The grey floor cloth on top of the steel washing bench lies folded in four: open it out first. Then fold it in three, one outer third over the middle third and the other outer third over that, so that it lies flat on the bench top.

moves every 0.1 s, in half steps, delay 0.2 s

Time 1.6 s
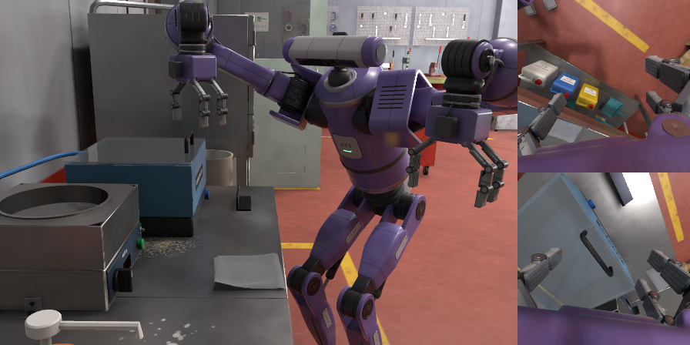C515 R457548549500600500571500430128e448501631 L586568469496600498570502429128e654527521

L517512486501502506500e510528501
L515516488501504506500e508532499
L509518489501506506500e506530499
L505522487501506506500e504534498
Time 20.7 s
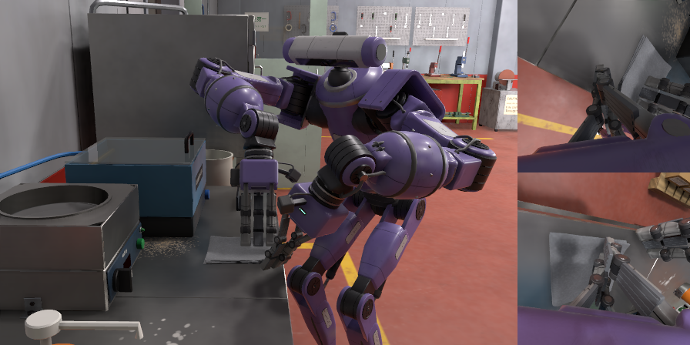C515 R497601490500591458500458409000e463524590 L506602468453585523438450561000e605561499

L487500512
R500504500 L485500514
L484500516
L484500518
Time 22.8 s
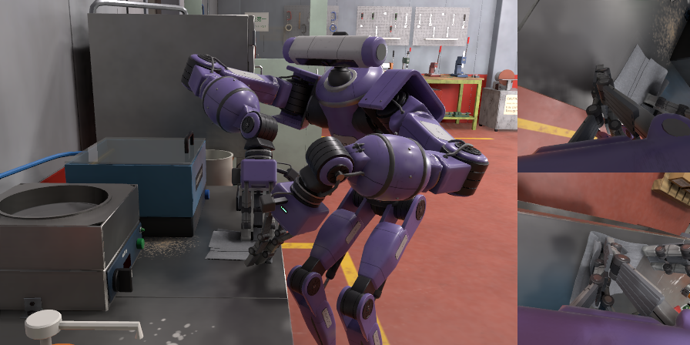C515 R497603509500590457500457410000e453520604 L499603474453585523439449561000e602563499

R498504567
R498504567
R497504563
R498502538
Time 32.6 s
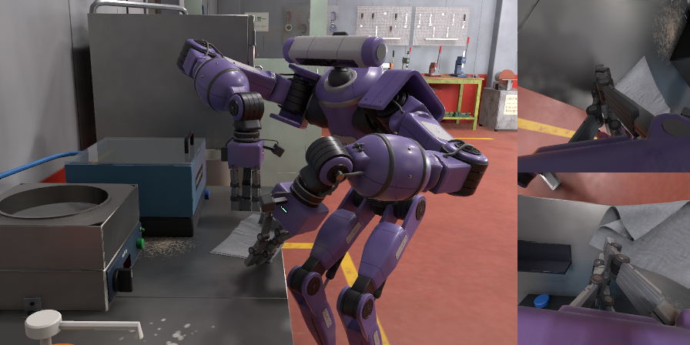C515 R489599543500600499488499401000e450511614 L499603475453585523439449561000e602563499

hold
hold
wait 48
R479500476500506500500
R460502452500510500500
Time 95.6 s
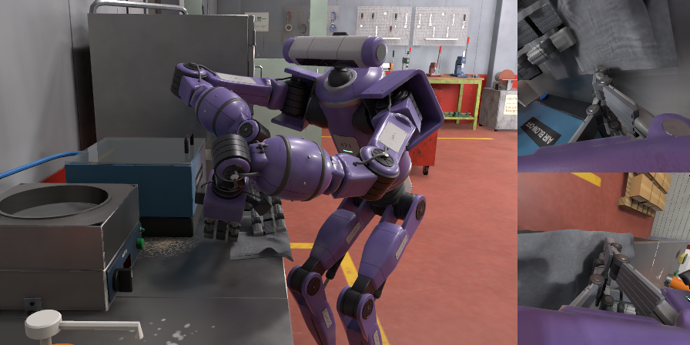C515 R503603515516575436489437423000e444528616 L476603504488583554490553416000e558568507

hold
hold
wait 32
L498506500
L498510500
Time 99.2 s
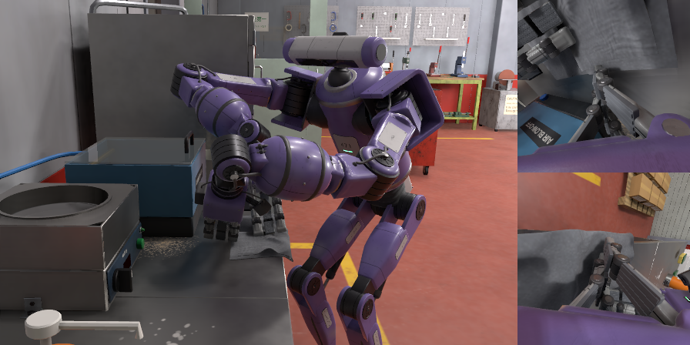C515 R503603514516575436490437423000e444528616 L476603504488583554490553416000e558568507

hold
hold
hold
hold
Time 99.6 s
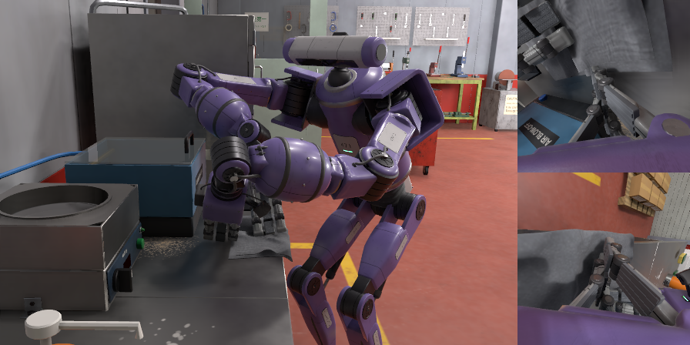C515 R503603514516575436490437423000e444528616 L476604504488583554490553416000e558568507

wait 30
L498488500
L498476498498500502500
L499480492486500502500
L500492484474500501500
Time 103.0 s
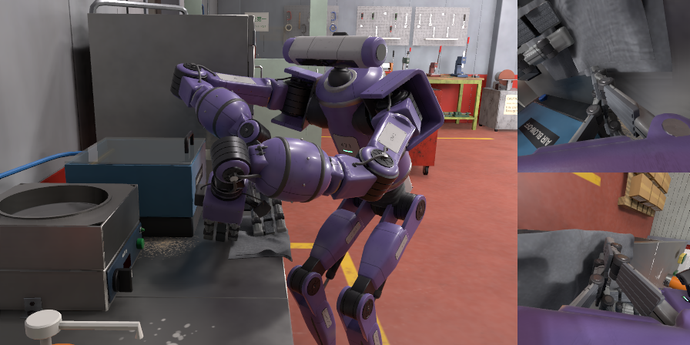C515 R503603514516575436490437423000e444528616 L476603504488583554490553416000e558567507

L500498482470498501500
L500500484472498503500e523488487
L499500488476498503500
L499498488476500501500
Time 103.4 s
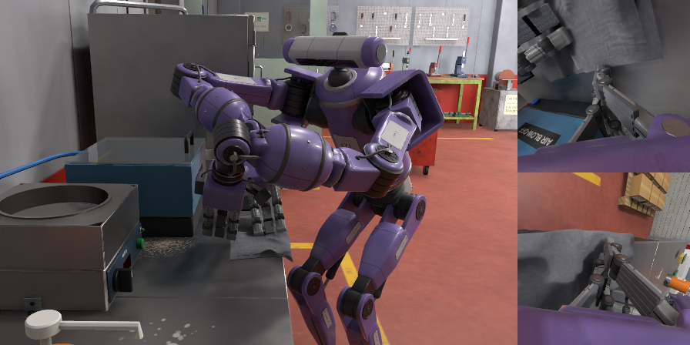C515 R503603514516575436490437423000e444528616 L476601501486592538490537407000e562565505

L499500488476500501500
L499502488476498501500
L499502490476498501500
L499502492476500501500
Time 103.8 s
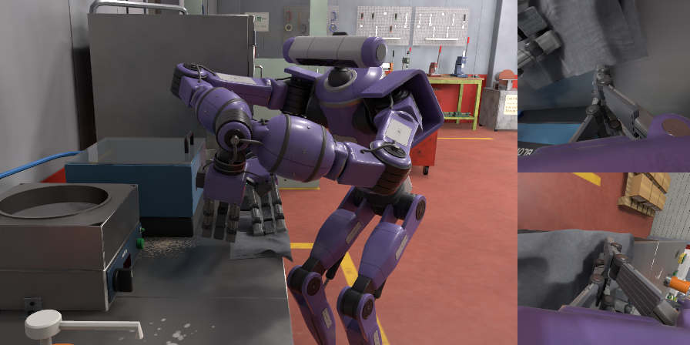C515 R503603514516575436490437423000e444528616 L476600498485597520491519402000e564563503

L499500492472500501500
L499502492470500501500
L500502496482500502500
L500500498494500501500
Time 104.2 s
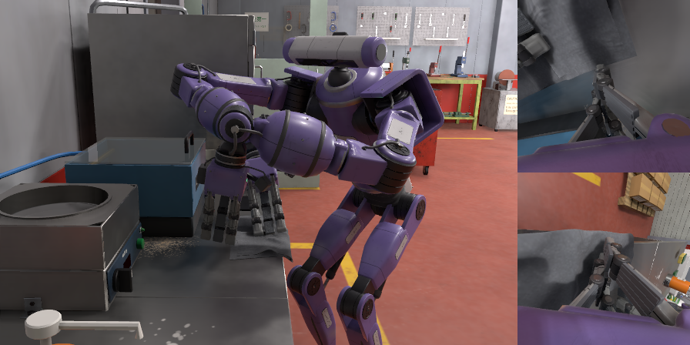C515 R503603514516575436490437423000e444528616 L476601497484599500491499400000e566563503

hold
hold
hold
hold
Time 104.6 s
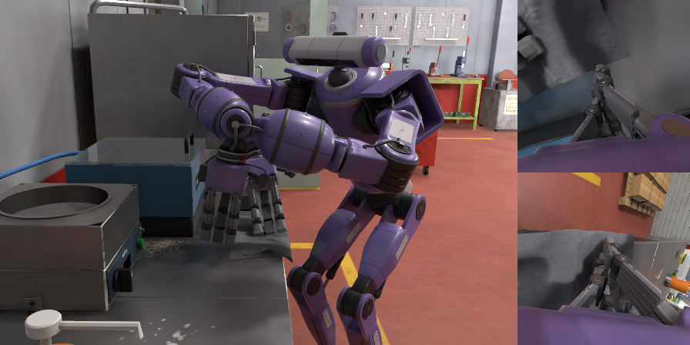C515 R503603514516575436490437423000e444528616 L476601496484599495491493401000e567563503

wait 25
L502508500
L504516500
L504518500
L500512498
L500510500
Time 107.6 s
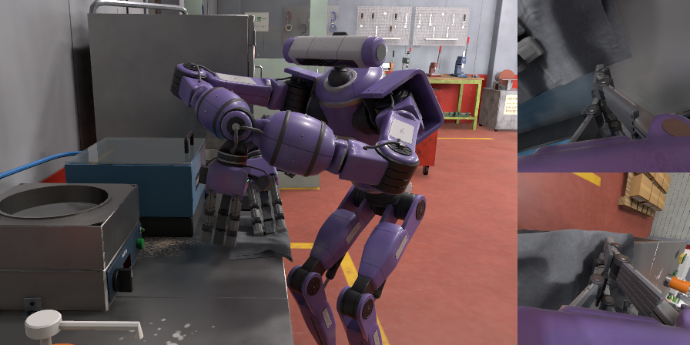C515 R503603514516575436490437423000e444528616 L476603496484599495491493401000e567564503

hold
hold
hold
R510504513
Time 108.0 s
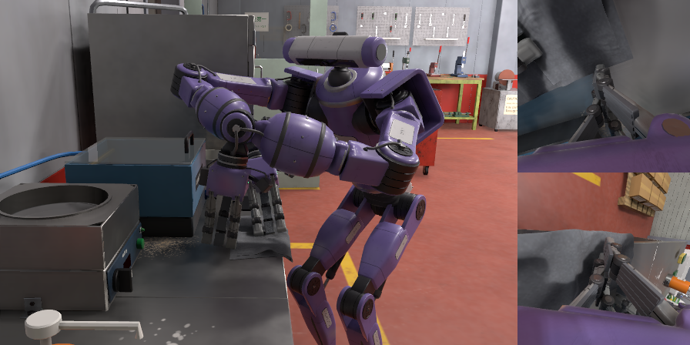C515 R503603515516575436490436423000e444528616 L476603496484599494491493401000e567564503

R521504526
R526504533e497504506 L500510500
R528504533e498500504
R528504533
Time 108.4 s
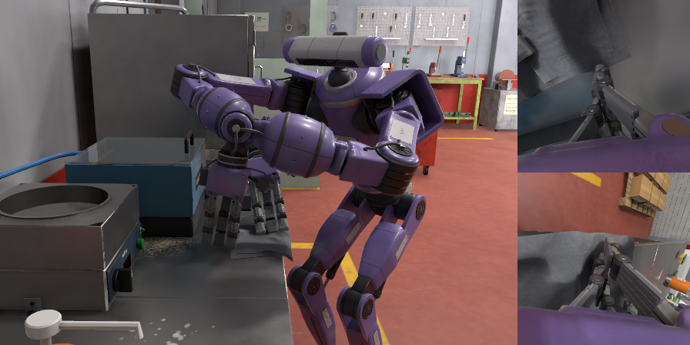C515 R506603518516575436490437423000e444529617 L476603496484599494491493401000e567564503

R528504533
R526504533
R524504531
R516504518
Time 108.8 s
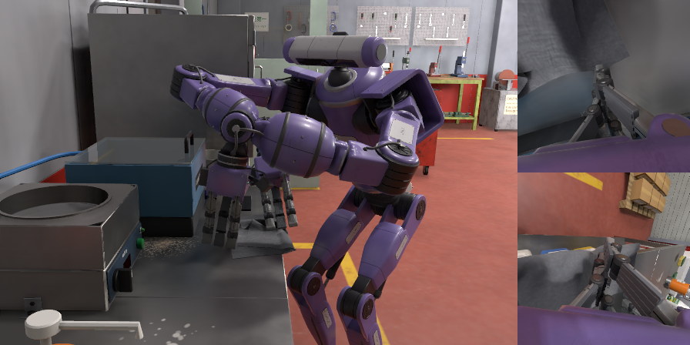C515 R512603525515575436490436424000e443530618 L476603496484599494491493401000e567564503

hold
R502504502
R500504502
hold
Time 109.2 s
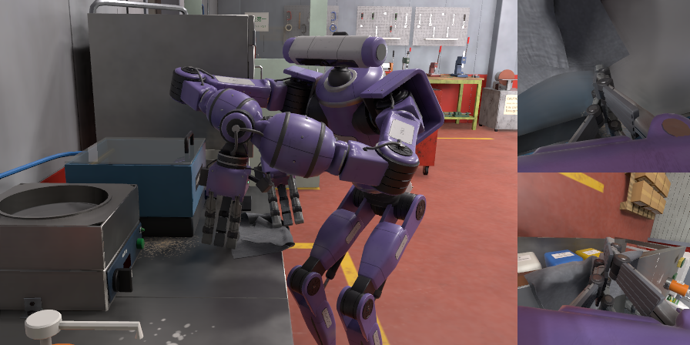C515 R515603528515575436490436424000e443531619 L476603496485599494491493401000e567564503

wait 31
R495504494
R488504487
R486504483e502492498
R486502483e502490498
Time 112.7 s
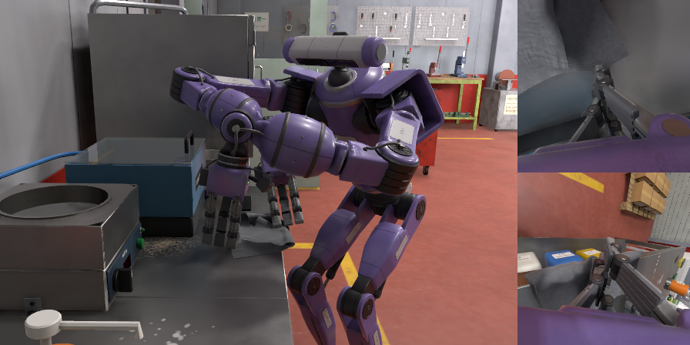C515 R514603528516575436490436423000e443531619 L476603496484599494491493401000e567564503

R488498487e504488498
R493488493e504486500
R498468496
R498456500502502500500 L500510500
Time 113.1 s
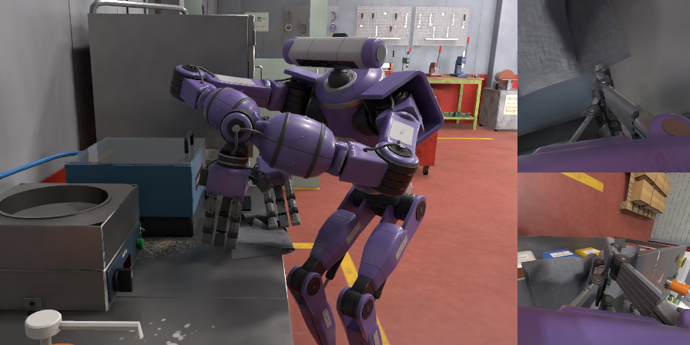C515 R512602525516575436490437423000e443528618 L476603496485599494491493401000e567563503

R495454511510504501500
R494464521520508502500
R491468529527512503500
R490472535531516505500
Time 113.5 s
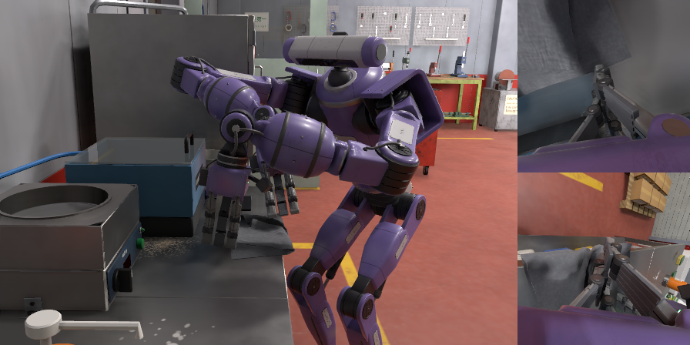C515 R511593526514578440488441420000e445519620 L476603496484599494491493401000e567564503

R492478533529514503500e521450494
R495484525523512503500e517464492
R494488521519510504500e515476490
R494488521519510504500e515478490
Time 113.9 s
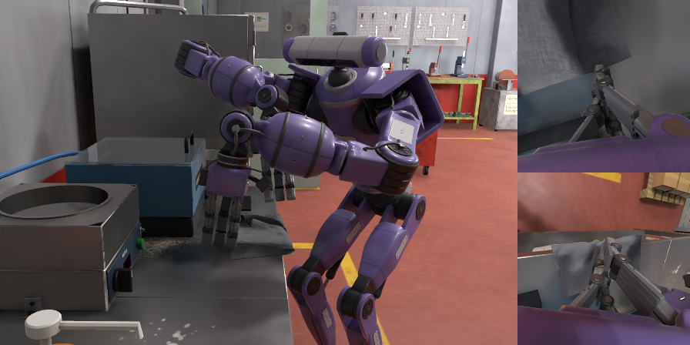C515 R509587534507589455481457412000e449509619 L476603496484599494491493401000e567564503

R491488529525514505500e517476488
R490490535529516507500e522472483
R492494533527516507500e522476481
R493500527523514507500
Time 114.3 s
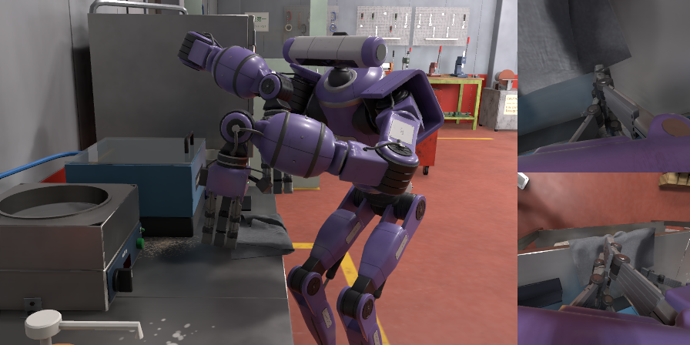C515 R508585540500595470473471408000e452503616 L476603496484599494491493401000e567564503

R496500515513508505500
R498500502504502502500
hold
hold
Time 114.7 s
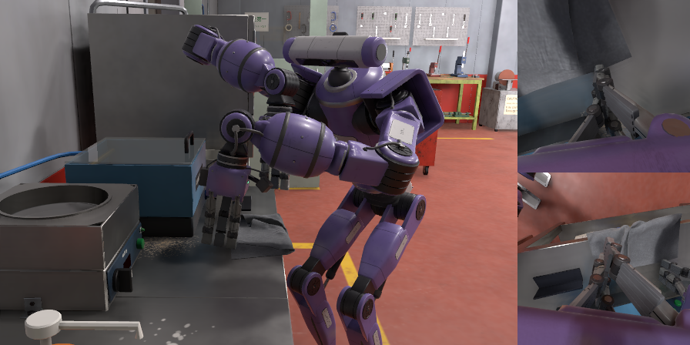C515 R507584544494598483467482407000e455501614 L476603496484599494491493401000e567564503

hold
hold
hold
R498502498
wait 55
R502500504 L500488500
R503500512 L502470500502496502510
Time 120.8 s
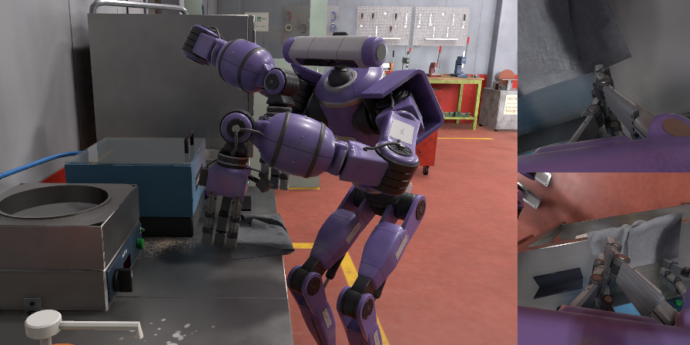C515 R507584544494598483467482407000e455501614 L476603496484599494491493401000e567564503

R506500517 L508466503504478504506
R508500521 L517476510509456505508
R508500521 L522484518513438507500
R508500521 L523490524515428506507
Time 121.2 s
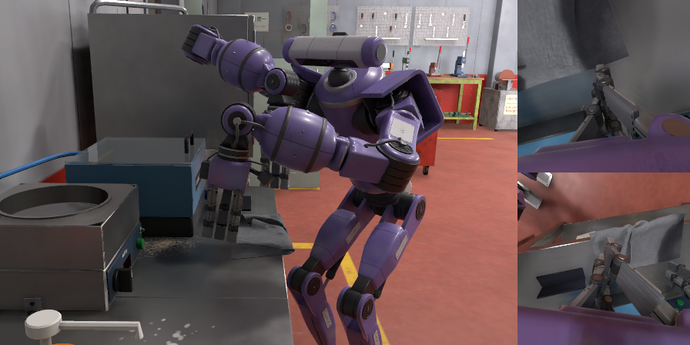C515 R508584547494598483467482407000e454501615 L477598497484599495503495400000e569562502

R508500521 L520492530519422506500e520512498
R506500519 L516496534521416506509e518510498
R506500517 L515502539521412506500e522500495
R506500513 L511508543521412506500e518506498
